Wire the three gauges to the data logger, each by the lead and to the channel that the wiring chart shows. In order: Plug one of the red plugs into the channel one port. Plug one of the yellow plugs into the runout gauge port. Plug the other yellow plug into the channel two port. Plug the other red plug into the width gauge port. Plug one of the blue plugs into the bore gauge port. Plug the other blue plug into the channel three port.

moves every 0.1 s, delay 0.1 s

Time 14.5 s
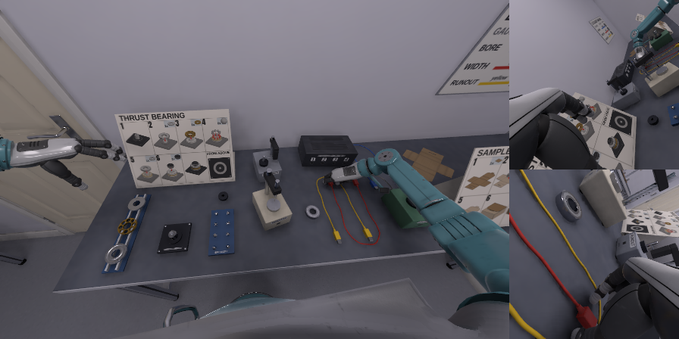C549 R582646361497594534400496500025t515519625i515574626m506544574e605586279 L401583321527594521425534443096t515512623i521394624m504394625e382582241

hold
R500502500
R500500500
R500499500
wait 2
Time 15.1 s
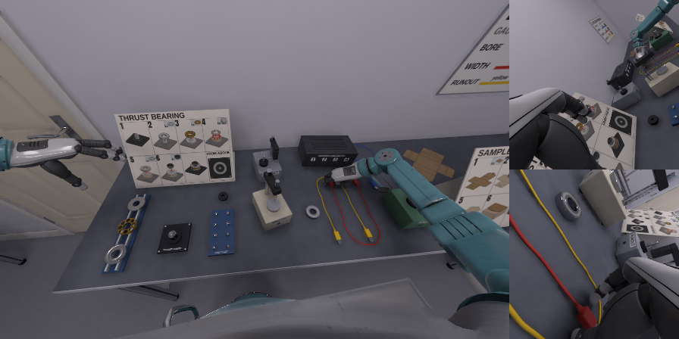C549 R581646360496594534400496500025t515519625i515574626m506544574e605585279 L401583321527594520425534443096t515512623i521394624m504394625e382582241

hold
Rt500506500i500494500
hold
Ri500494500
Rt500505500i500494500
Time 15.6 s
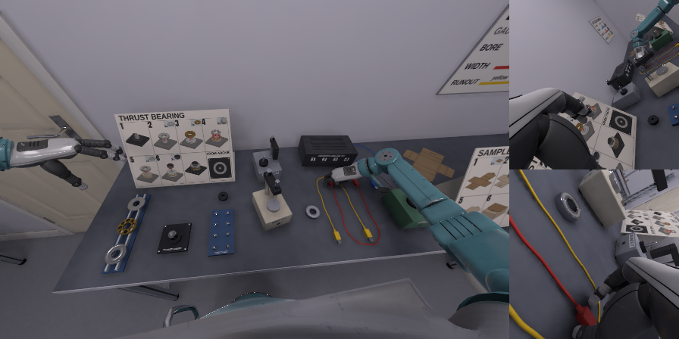C549 R582646360496594534400496500018t515524625i515570626m506544574e605585279 L401583321527594521425534443096t515512623i521394624m504394625e382582241

Rt500504500i500494500
Rt500504500i500494500
Rt500505500i500494500
Rt500505500i501494500
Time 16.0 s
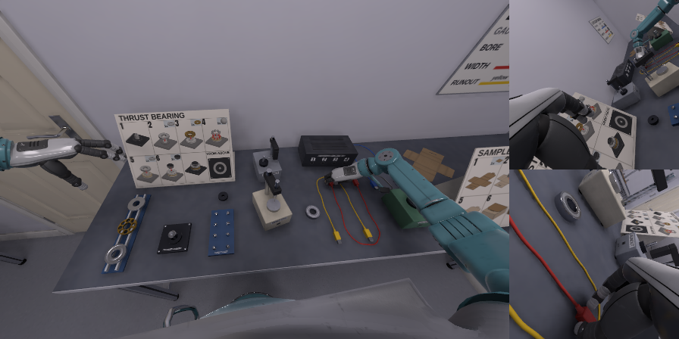C549 R581646360496594534400496500010t515528625i515563626m506544574e605585279 L401583321527594521425534443096t515512623i521394624m504394625e382582241

Rt500505500i501494500
Rt500505500i501493500
Rt500510497i501489496m500500499
Rt502521492i504479490m500500497
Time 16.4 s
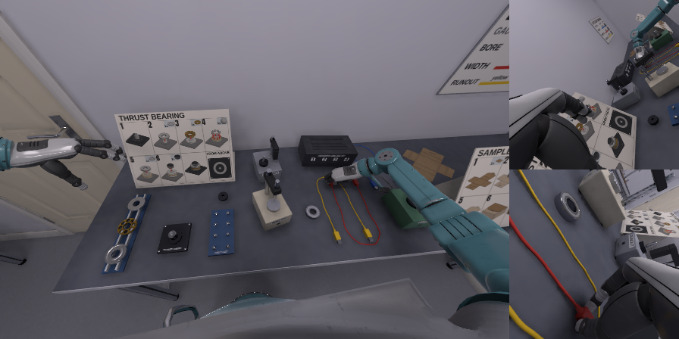C549 R581646360496594534400496500005t515531625i516559627m506544574e605585279 L401583321527594521425534443096t515512623i521394624m504394625e382582241

Rt503530486i505471484
Ri504473486m500500497
Rt506529488i500472486m500500497
Rt509529488m500500497
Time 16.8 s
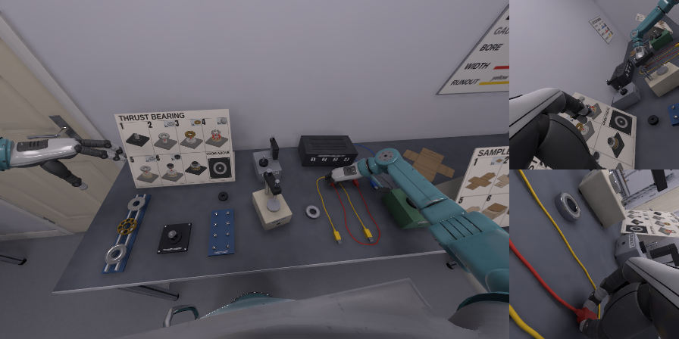C549 R582646360496594534400496500002t511533624i517557625m506544571e605585279 L401583321527594520425534443096t515512623i521394624m504394625e382582241

Rm500500497
hold
Ri506473486m500500497
hold
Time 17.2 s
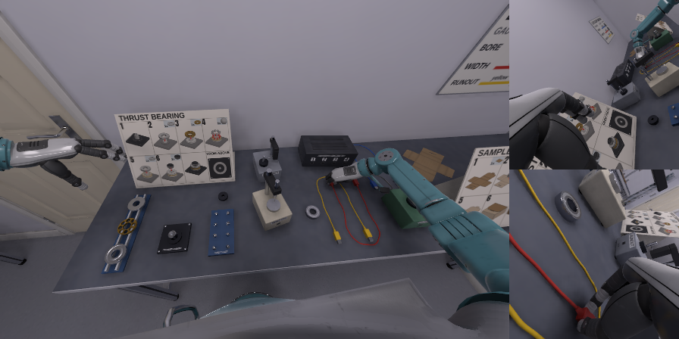C549 R582646360496594534400496500003t514532624i516557625m506544568e605585279 L401583321527594521425534443096t515512623i521394624m504394625e382582241

hold
R500499500t506531487m500500497
R500496500
R500493500
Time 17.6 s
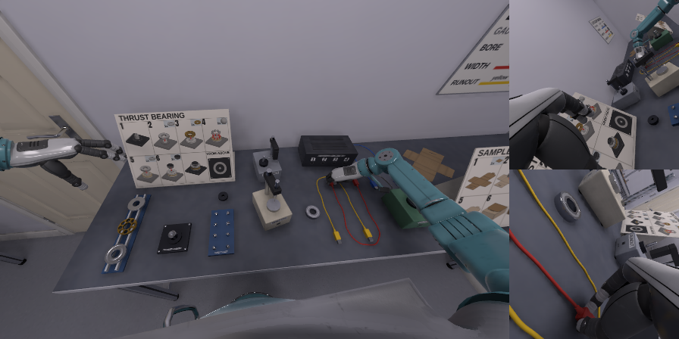C549 R581645360496594534400496500003t516532624i516557625m506544564e605585279 L401583321527594520425534443096t515512623i521394624m504394625e382582241

R498492501m500501499
R495492503
R489492506500501500500
R484493508500503500500
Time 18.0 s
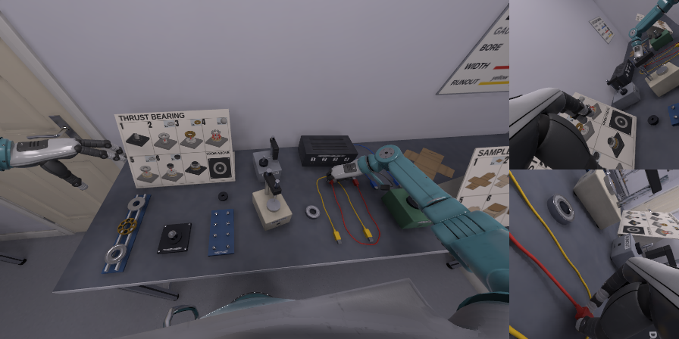C549 R579642361496594534400496500003t516532624i516557625m506545563e605585279 L401583321527594521425534443096t515512623i521394624m504394625e382582241

R479495510499503500500
R477496512499504500500
R477496513499504500500
R479496513500503500500
